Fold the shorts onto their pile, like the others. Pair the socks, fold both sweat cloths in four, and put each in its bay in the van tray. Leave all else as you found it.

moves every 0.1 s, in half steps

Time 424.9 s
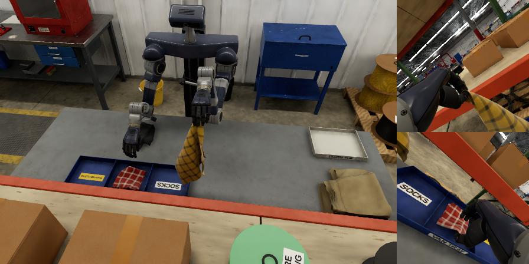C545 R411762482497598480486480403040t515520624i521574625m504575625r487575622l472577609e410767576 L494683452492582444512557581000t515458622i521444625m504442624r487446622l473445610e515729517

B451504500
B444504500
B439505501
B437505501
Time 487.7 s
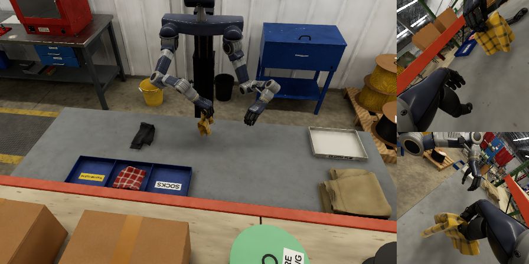C545 R505750542507600499599493487001t516542622i522558625m505559624r487555622l473556609e432726600 L572762540482597483570524567050t515486624i521421625m504421625r487421622l472419610e578760623

R471486506499524496500
R467486505499528496500
R465488505497532495500e458516521
R465488506497534495500
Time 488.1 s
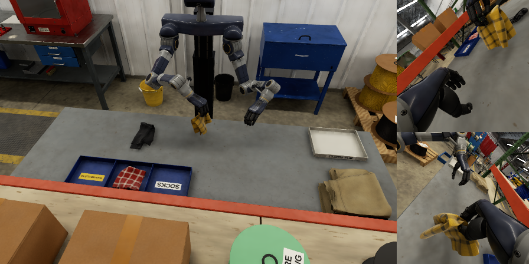C545 R498747543510599495593489465001t516543622i522558625m505559624r487555622l473556609e424730604 L572762540482597483570524567050t515486624i521421625m504421625r487421622l472419610e578760623

R463490506499534496500
R462490503499534496500
R461492505497532495500
R463492506497532497500
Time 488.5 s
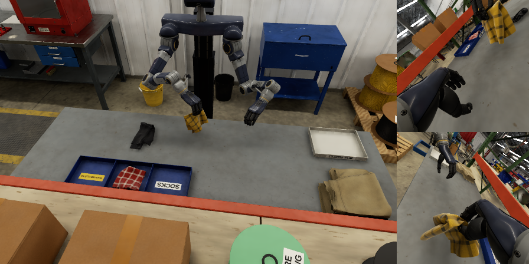C545 R490745543512599491580485442001t515543622i522558625m505559624r487555622l473556609e417735610 L572762540482597483570524567050t515486624i521421625m504421625r487421622l472419610e579760623

R465494505499530498500
R467494505499528498500
R465496505497526497500
R465496505497526497500
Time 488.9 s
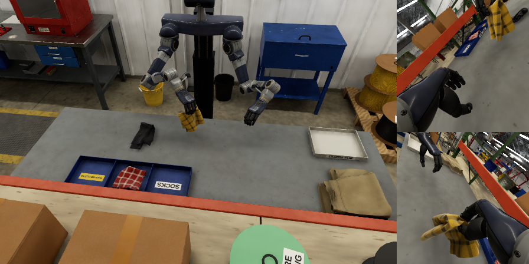C545 R483744544512598487566482427001t515543622i522558625m505559624r487555622l473556609e413739615 L572762540482597483570524567050t515486624i521421625m504421625r487421622l472419610e578760623

R463496506499526498500
R463496506498526499500
R463496504496526499500e487508517
R464496502496526499500
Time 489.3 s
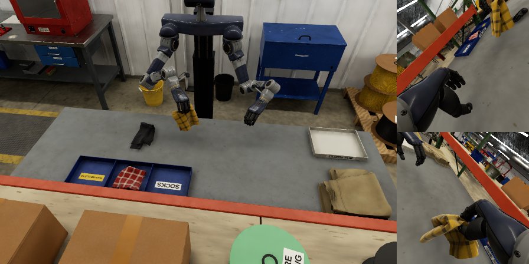C545 R475744544510598482549480415001t515543622i522558625m505559624r487555622l473556609e410742619 L572762540482597483570524567050t515486624i521421625m504421625r487421622l472419610e578760623

R462496501496526499500
R462498501496526499500
R462498501496526499500
R461498505496526499500
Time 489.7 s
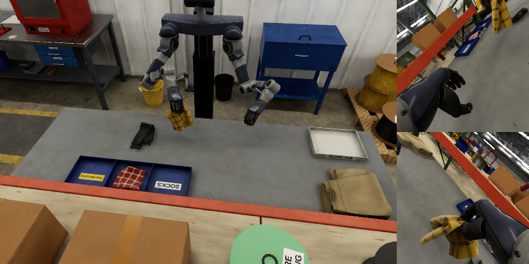C545 R466743544507597478530477408001t515543622i522558625m505559624r487555622l473556609e409745623 L572762540482597483570524567050t515486624i521421625m504421625r487421622l472419610e578760623

R459496505496526499500
R459498505496526501500
R457496504496526501500
R458494502496526501500e493504510
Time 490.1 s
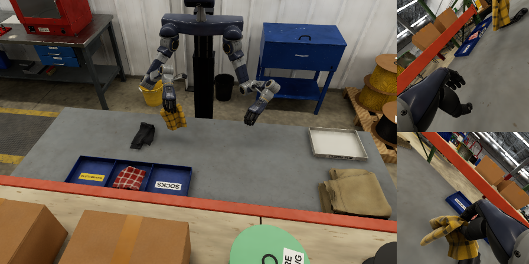C545 R457743544503596473511473404001t515543622i522558625m505559624r487555622l473556609e408748627 L572762540482597483570524567050t515486624i521421625m504421625r487421622l472419610e579760623

R458496502496526501500e493504508
R458496502496526501500e497506510
R462496501496524499500e500506508
R466498503496520499500e500506508
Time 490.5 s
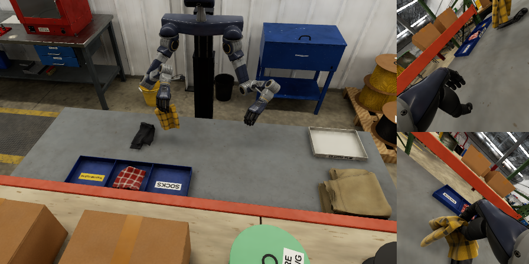C545 R448742544498595470493470405001t514543622i522558625m505559624r487555622l473556609e408749629 L572762540483597483570524567050t515486624i521421625m504421625r487421622l472419610e579760623

R474500503498514501500
R483502501498510501500
R491500502
R497498503500502500500
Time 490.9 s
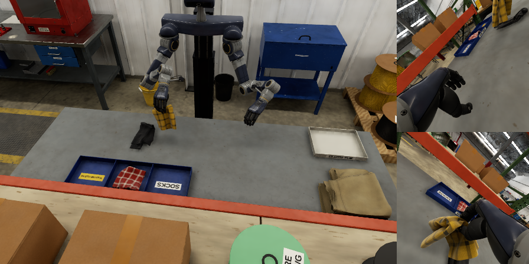C545 R444742544496595469487469406001t514543622i522558625m505559624r487555622l473556609e408750630 L572762540482597483570524567050t515486624i521421625m504421625r487421622l472419610e579760623

hold
hold
hold
hold
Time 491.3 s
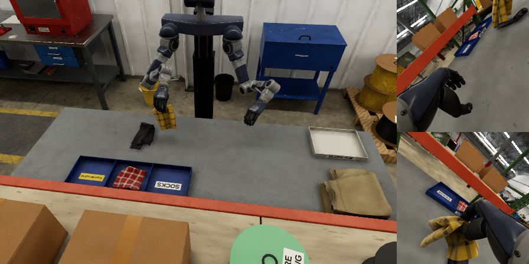C545 R444742544495595469487469406001t514543622i522558625m505559624r487555622l473556609e408750630 L572762540482597483570524567050t515486624i521421625m504421625r487421622l472419610e579760623

R499500502
R502500501
hold
hold
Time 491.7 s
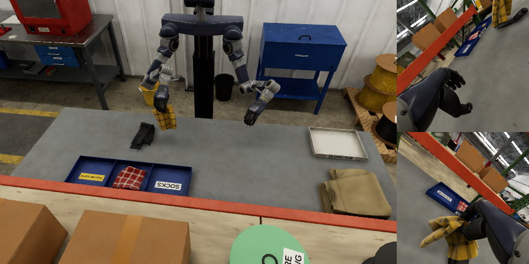C545 R445742544495595469487469406001t514543622i522558625m505559624r487555622l473556609e408750630 L572762540482597483570524567050t515486624i521421625m504421625r487421622l472419610e579760623

hold
hold
hold
hold
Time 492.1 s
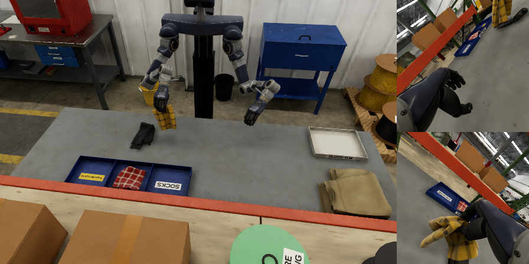C545 R445742544495595469487469406001t514543622i522558625m505559624r487555622l473556609e408750630 L572762540482597483570524567050t515486624i521421625m504421625r487421622l472419610e579760623

hold
hold
hold
hold
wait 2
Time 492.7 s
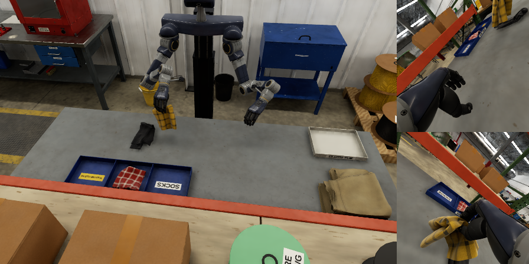C545 R445742544495595469487469406001t514543622i522558625m505559624r487555622l473556609e408750630 L572762540482597483570524567050t515486624i521421625m504421625r487421622l472419610e579760623

B500498500
B501492500
B503482500
B504472499
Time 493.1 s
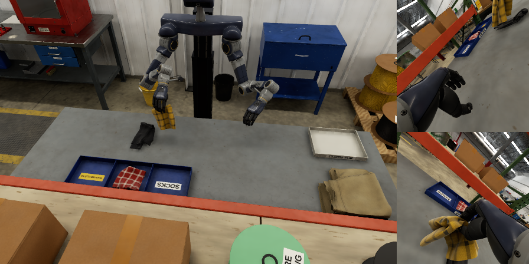C545 R442742544495595469487469406001t514543622i522558625m505559624r487555622l473556609e404750630 L569762540482597483570525567050t515486624i521421625m504421625r487421622l472419610e575760623

B505463499
R491500504 B507455499
B508448499
B509442498
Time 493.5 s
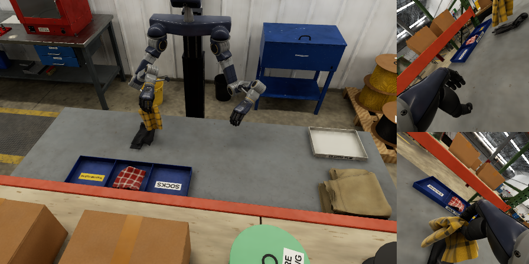C545 R421742544495595469486469406001t514543622i522558625m505559624r487555622l473556609e384750630 L548762539482597483570524567050t515486624i521421625m504421625r487421622l472419610e555760623

B509438498
B509436498
B510435499
B510435499
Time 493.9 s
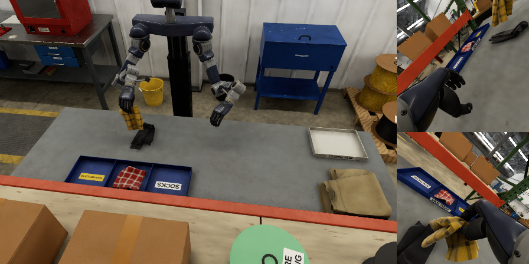C545 R391742544495595469486469406001t514543622i522558625m505559624r487555622l473556609e355750630 L518762539482597483570524567050t515486624i521421625m504421625r487421622l472419610e526760622

B509437498
B509441498
B509446499
B507452499
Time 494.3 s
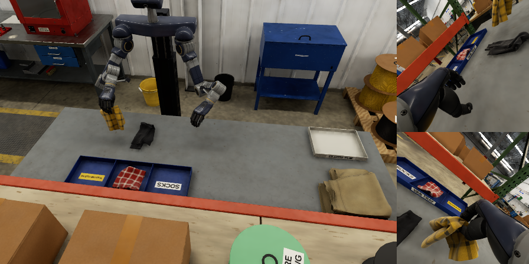C545 R363742544495595469485469406001t514543622i522558625m505559624r487555622l473556609e328750630 L490762538483597484571524567050t515486624i521421625m504421625r487421622l472419610e498760621

B506459499
B505468499
B503478499
B501487500
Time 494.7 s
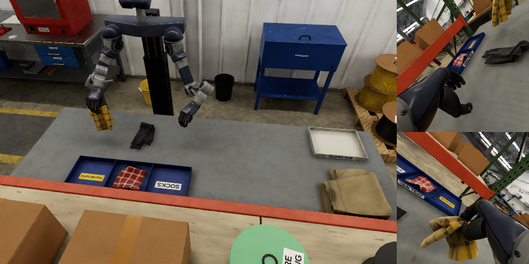C545 R347743544495595470485469406001t514543622i522558625m505559624r487555622l473556609e313750631 L474762538483597484571524566050t515486624i521421625m504421625r487421622l472419610e483760621

hold
hold
hold
hold
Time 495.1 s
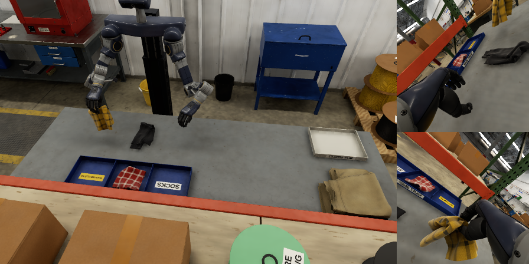C545 R347742544495595469485469406001t514543622i522558625m505559624r487555622l473556609e312750631 L474762538482597484571524566050t515486624i521421625m504421625r487421622l472419610e482760621

hold
hold
hold
hold
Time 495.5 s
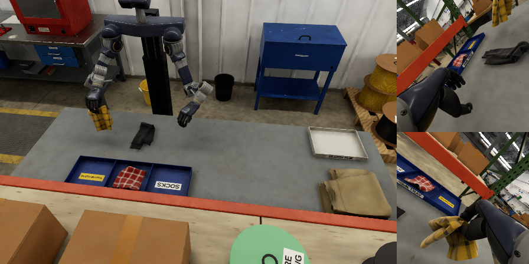C545 R347742544495595470485469406001t514543622i522558625m505559624r487555622l473556609e312750631 L474762538482597484571524566050t515486624i521421625m504421625r487421622l472419610e482760621

hold
hold
hold
hold
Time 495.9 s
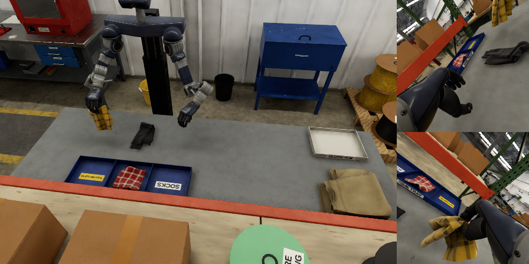C545 R347742544495595470485469406001t514543622i522558625m505559624r487555622l473556609e312750631 L474762538482597484571524566050t515486624i521421625m504421625r487421622l472419610e482760621

hold
hold
hold
hold
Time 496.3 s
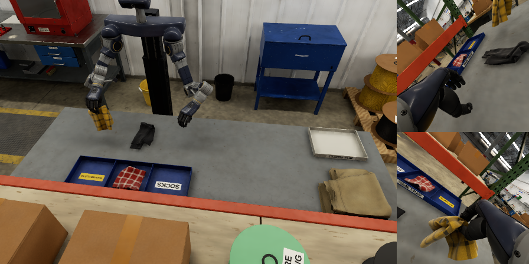C545 R347742544495595470485469406001t514543622i522558625m505559624r487555622l473556609e312750631 L474762538482597484571524566050t515486624i521421625m504421625r487421622l472419610e482760621

hold
hold
hold
hold
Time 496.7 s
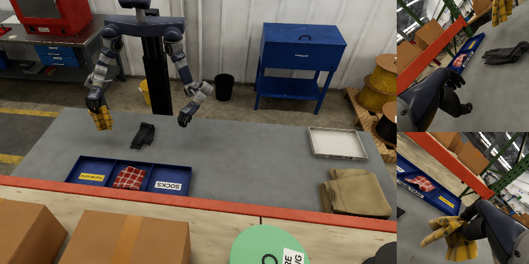C545 R347742544495595470485469406001t514543622i522558625m505559624r487555622l473556609e312750631 L474762538482597484571524566050t515486624i521421625m504421625r487421622l472419610e482760621

hold
hold
hold
L480498511501496498500t500502500i500497500m500497500r500497500l500497499
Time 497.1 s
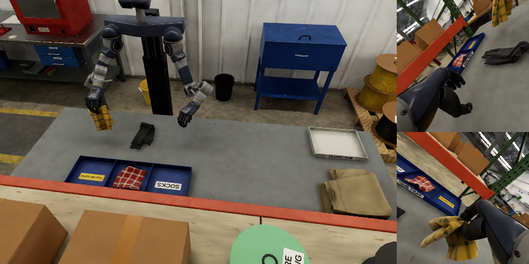C545 R347742544495595470485469406001t514543622i522558625m505559624r487555622l473556609e312750631 L474762538482597484571524566050t515486624i521421625m504421625r487421622l472419610e482760621

L458498521503492497500t500504500i500496500m500496500r500496500l500496499
L438500528503490497500t500505500i500494500m500494500r500494500l501495500
L425502530503488497500t500503500i500497500m500497500r500497500
L420504531506486495500t500506500i500494500m500494500r500494500l501497500
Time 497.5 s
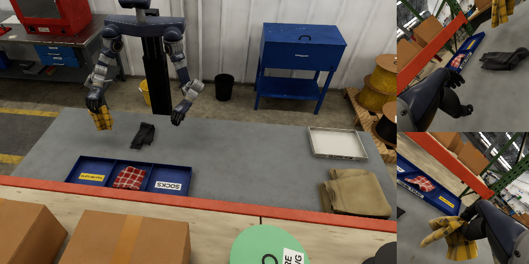C545 R347742544495595470485469406001t514543622i522558625m505559624r487555622l473556609e312750631 L464762542485598484567521571059t515490624i521416625m504416625r487416622l472413609e476765626

L423504530506486495500t500503500i500497500m500497500r500497500l500497500
L427504529505486497500t500506500i500494500m500494500r500494500l500497499
L431504530505488497500t500503500i500498500m500497500r500497500l500497499
L433506530503488497500t500505500i500495500m500495500r500495500l500495498
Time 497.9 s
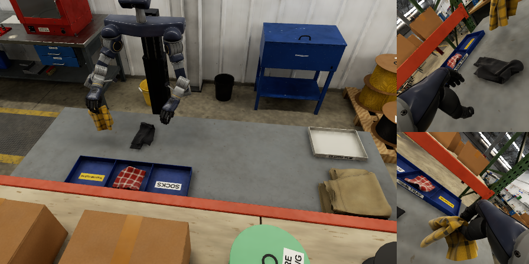C545 R347742544495595470485469406001t514543622i522558625m505559624r487555622l473556609e312750631 L445764550491599488558516580070t515496624i521410625m504410626r487410622l473410609e468769632

L431506528503488497500i500498500m500497500r500498500l500498499
L435508525505490497500t500504500i500496500m500496500r500497500l500497499
L437512523505490497500l500499500
L438514521503488497500
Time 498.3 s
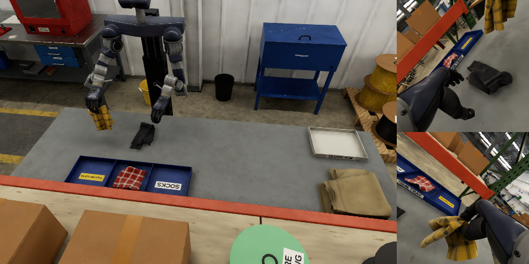C545 R347742544495595470485469406001t514543622i522558625m505559624r487555622l473556609e312750631 L430766555494599490551512585079t515500624i521406625m504406626r487406622l473405607e464770636

L438518519502490499500l500499500
L442528519502490499500
L447540518504490499500
L454544516502492499500
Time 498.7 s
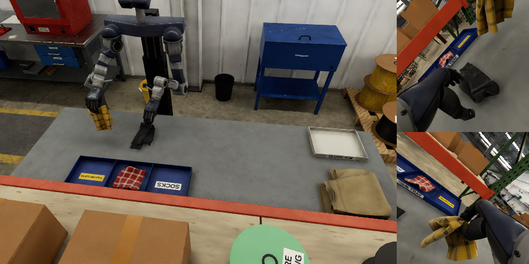C545 R347742544495595470485469406001t514543622i522558625m505559624r487555622l473556609e312750631 L419771559496600492545509589080t515500624i521406625m504406626r487406622l473406607e460771639

L461544512502494499500
L472536511502496501500
L481524507500498500500
L491510504500498500500
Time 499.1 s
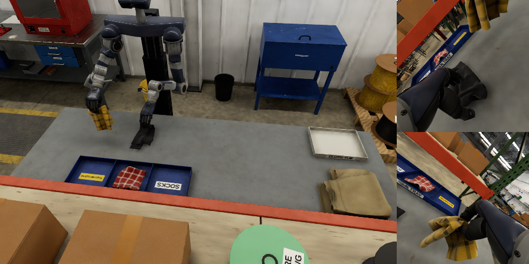C545 R347742544495595470485469406001t514543622i522558625m505559624r487555622l473556609e312750631 L411781561497600494541507591080t515501624i521406625m504406626r487406622l473406607e459772643

hold
L501500502
hold
hold
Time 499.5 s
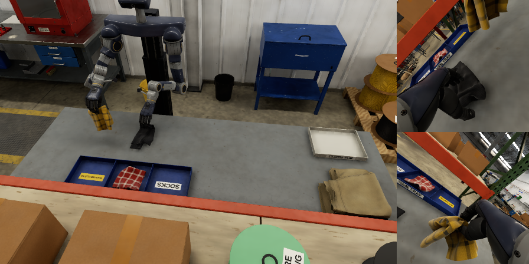C545 R347742544495595470485469406001t514543622i522558625m505559624r487555622l473556609e312750631 L410781561497600494541507591080t515501624i521406625m504406626r487406622l473406607e459772643

L500504500
L501510498
L501514496501500498500
L499518496
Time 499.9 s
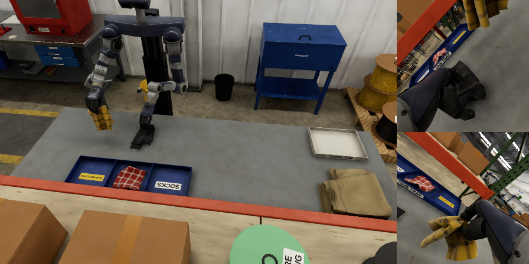C545 R347742544495595470485469406001t514543622i522558625m505559624r487555622l473556609e312750631 L410783561497600494541506591080t515501624i521406625m504406626r487406622l473406607e459772644

L497520495
L500520494
L502518494502500501500
L501516496
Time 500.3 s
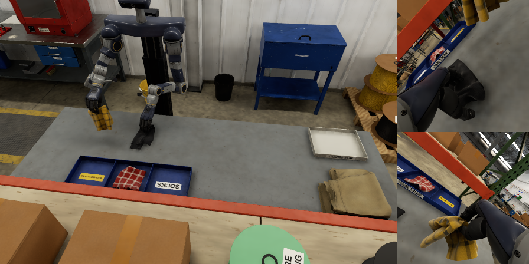C545 R347742544495595470485469406001t514543622i522558625m505559624r487555622l473556609e312750631 L410788559498600495541505591080t515501624i521406625m504406626r487406622l473406607e459772644

L499512498
L500510500
hold
hold
